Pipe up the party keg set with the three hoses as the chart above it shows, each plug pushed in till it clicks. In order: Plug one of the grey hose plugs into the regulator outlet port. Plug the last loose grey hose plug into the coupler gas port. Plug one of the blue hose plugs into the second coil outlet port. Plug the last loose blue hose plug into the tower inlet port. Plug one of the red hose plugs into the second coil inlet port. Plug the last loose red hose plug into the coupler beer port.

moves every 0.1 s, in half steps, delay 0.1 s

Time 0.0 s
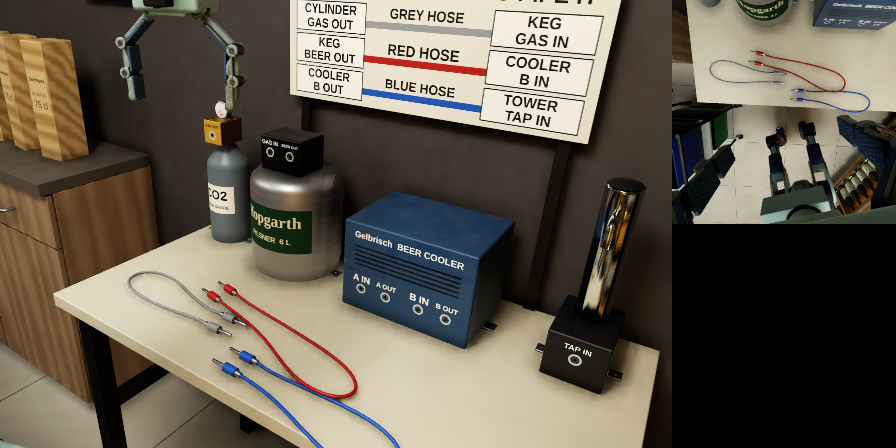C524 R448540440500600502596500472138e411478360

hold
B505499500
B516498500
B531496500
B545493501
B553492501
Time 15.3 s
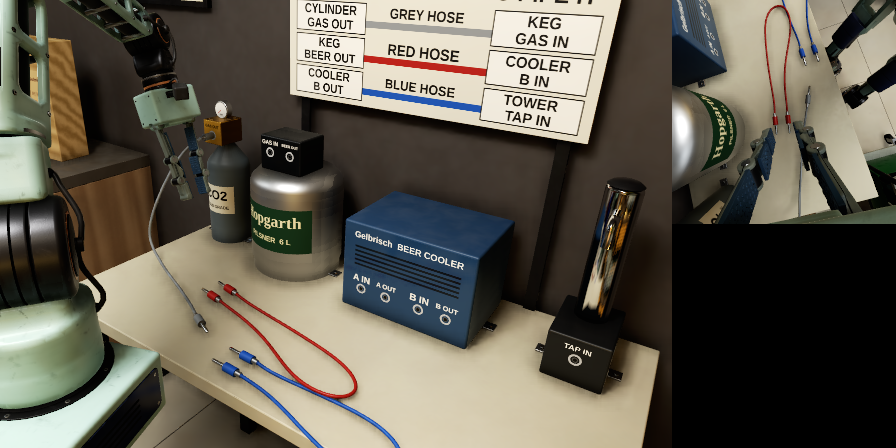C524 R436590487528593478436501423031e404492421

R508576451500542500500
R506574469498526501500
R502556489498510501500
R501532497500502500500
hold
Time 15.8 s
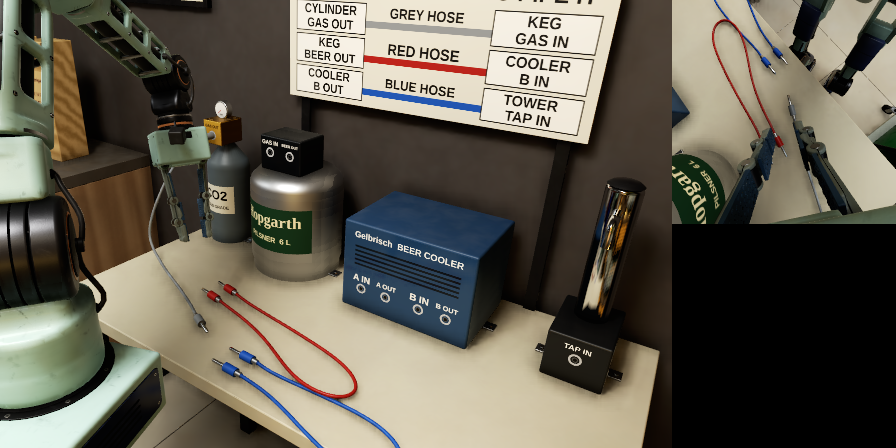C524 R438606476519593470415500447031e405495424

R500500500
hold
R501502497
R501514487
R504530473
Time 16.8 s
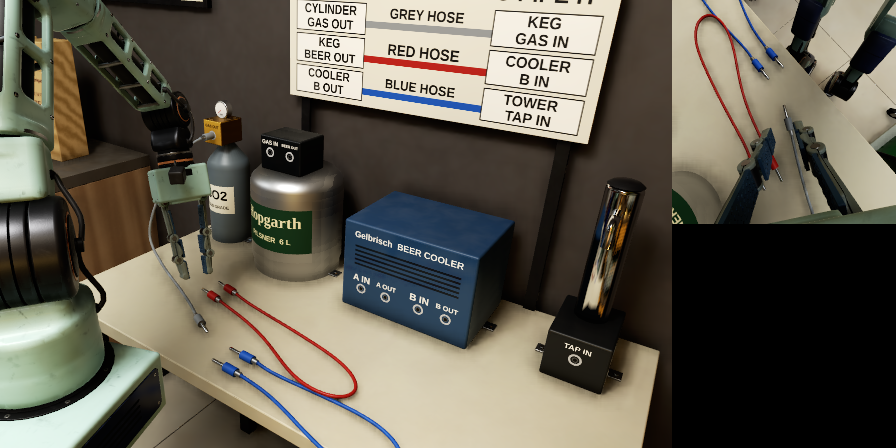C524 R439622466519593470415500447031e404497426

R503546493
R502524499
R500508500
hold
hold
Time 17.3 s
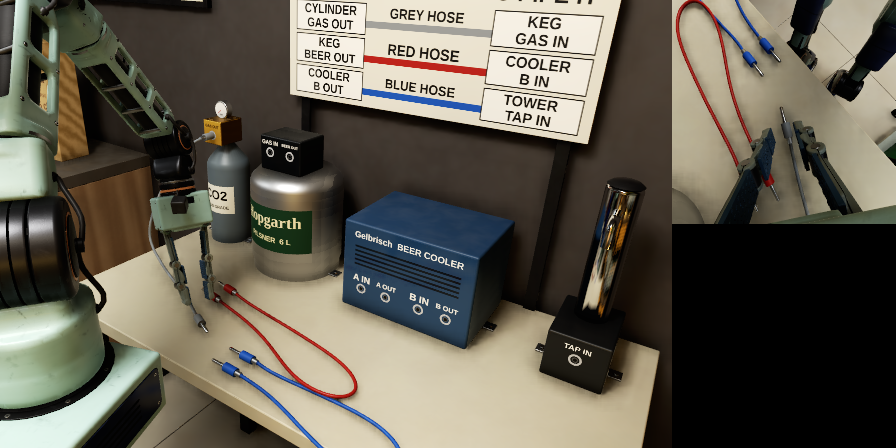C524 R440632464519593470415500447031e403501431

R500524500500498500500
R500548500
R500554500
R497542499
R499524498
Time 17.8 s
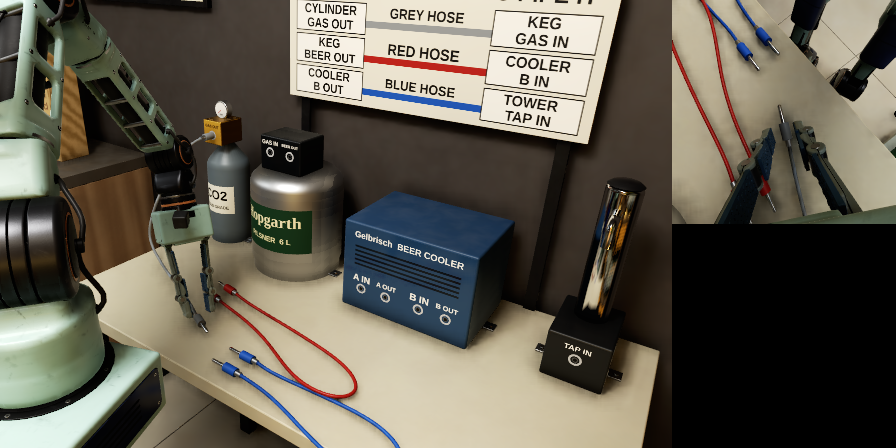C524 R440640464519593470415500447031e403506435

R500508500
hold
R500500500500500500469
hold
hold
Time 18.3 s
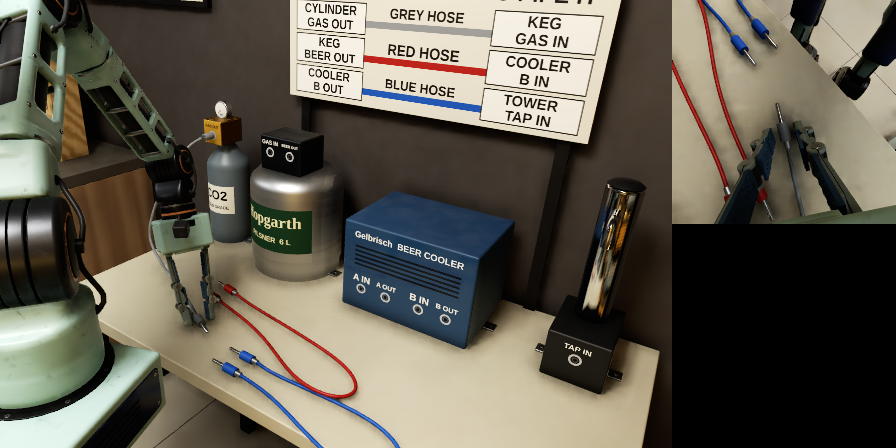C524 R439643464519593470415500447028e402508437

hold
R500496500
R499476498
R501454497
R499442498
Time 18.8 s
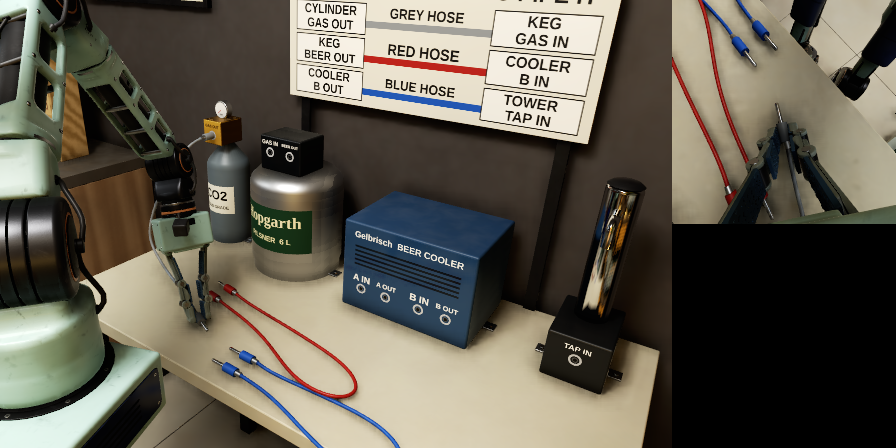C524 R439641464519593470415500447015e402506435

R499446498
R500468500
hold
hold
R500500500
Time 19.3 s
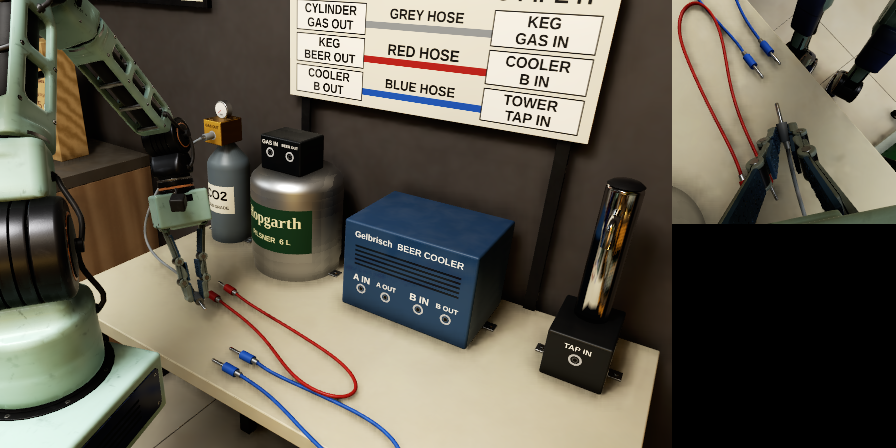C524 R439630464519593470415500447015e403500430

hold
hold
hold
hold
R502488506500490500500
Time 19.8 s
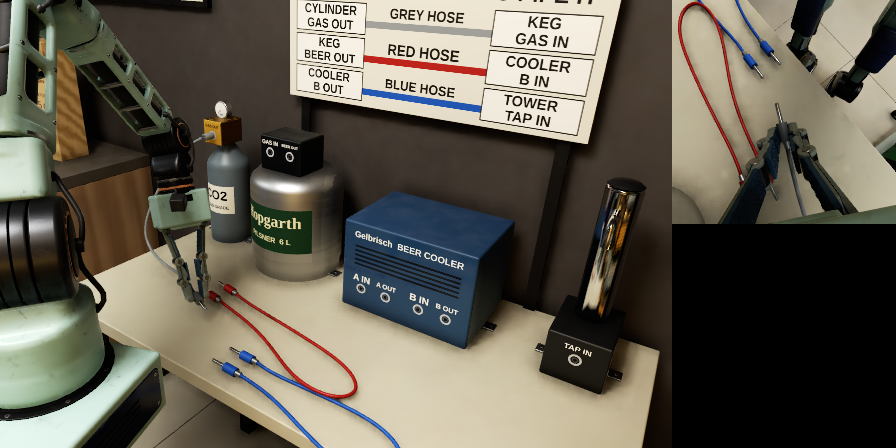C524 R439630464519593470415500447015e402500430

R503474512500478500500
R504458519500464500500
R507446524500452500500
R509438530500446500500
R508434533500442500500
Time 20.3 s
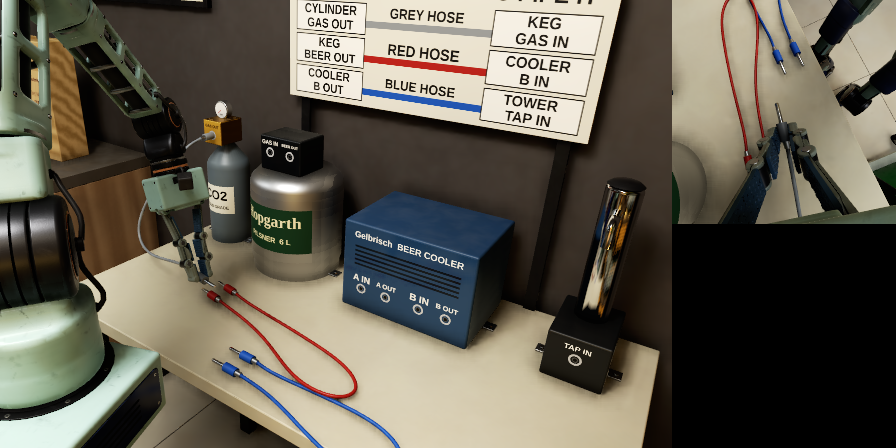C524 R441620468527594477436500424015e403495424

R508434533499440498500
R510436532499442498500
R509436535500440500500
R508436536500440500500
R508440536500442500500
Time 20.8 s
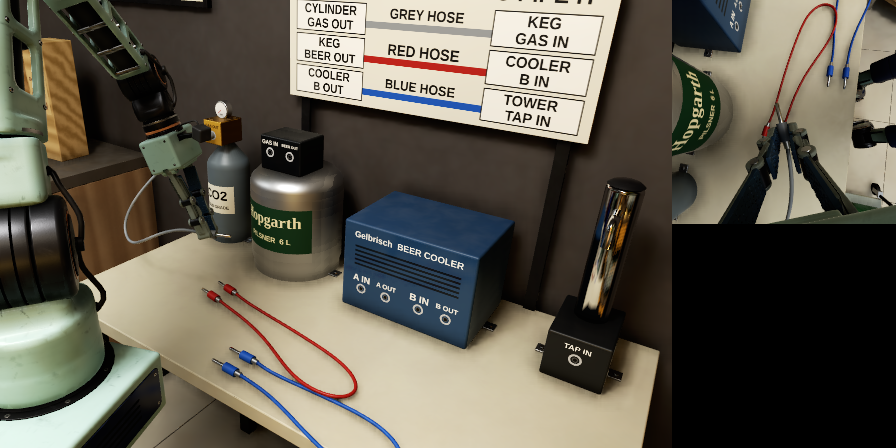C524 R443602478535593495487500401015e407486412

R509440538500440500500
R510444539500440500500
R509446538500442500500
R508446540500440500500
R507450539500440500500
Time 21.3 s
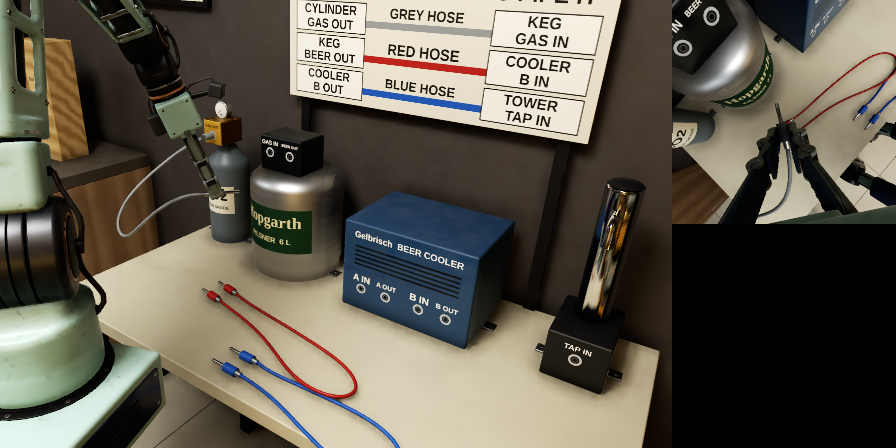C524 R445587488532593515542500409015e414480402

R508450540500440500500
R509454542501444502500
R525466551501454502500
R540482555500468500500
R544500550500482500500
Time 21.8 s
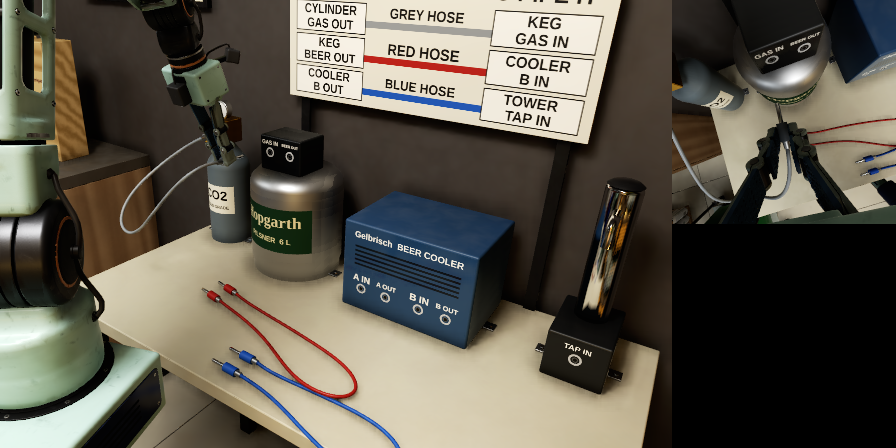C524 R450575500521594528580500440015e420478399

R538508537
R521506520
R506502505502500499500
hold
hold
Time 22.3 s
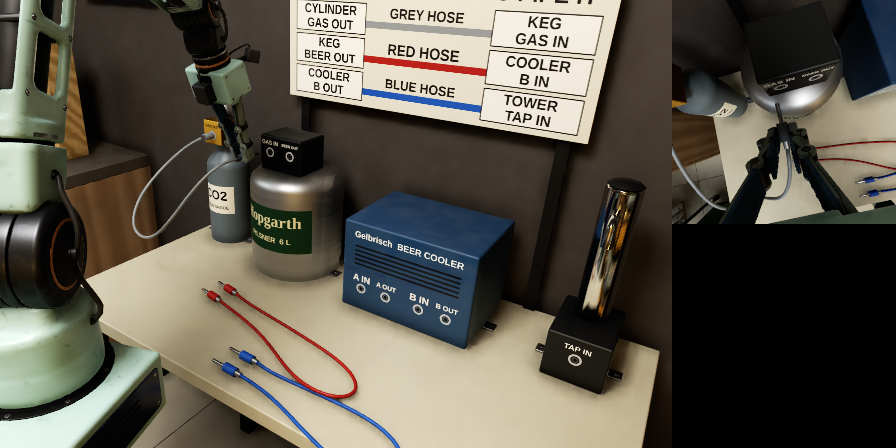C524 R456576507520593530583500444015e423481407

hold
hold
hold
R499500498
hold
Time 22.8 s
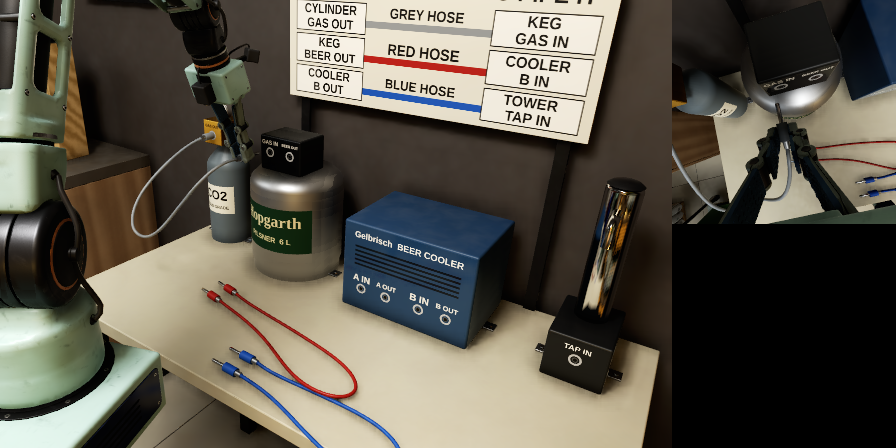C524 R456576507520593530583500444015e423481406

hold
hold
hold
hold
R516500506
R532500512
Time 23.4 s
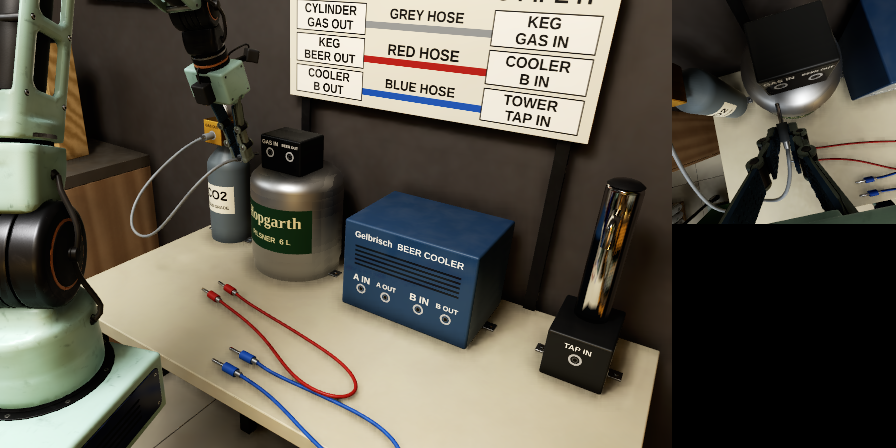C524 R456576507520593530583500444015e423481406

R533502516
R522502519
R516500523
R516500523
R517498525
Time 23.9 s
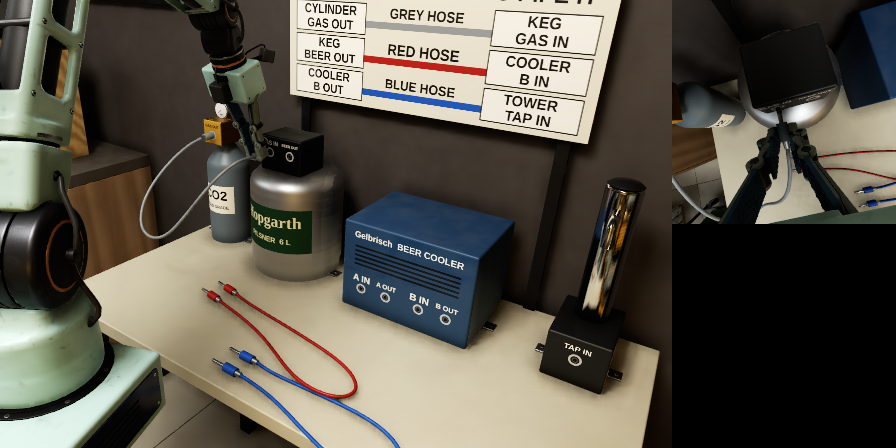C524 R463576512520594529583500444015e425484411

R517496525
R519496528
R522496529
R520496525
R510496515
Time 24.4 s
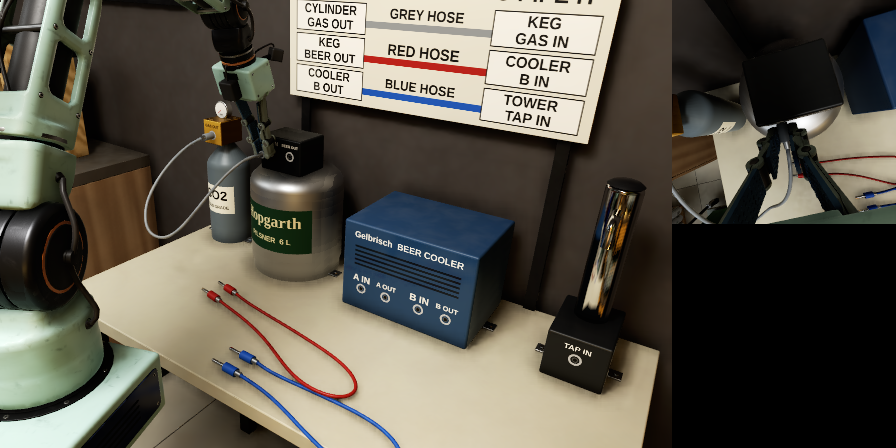C524 R466576516519594528583500444015e427487417

R502498503
R499498496
R498498494
R498498494
R498498494500500500500
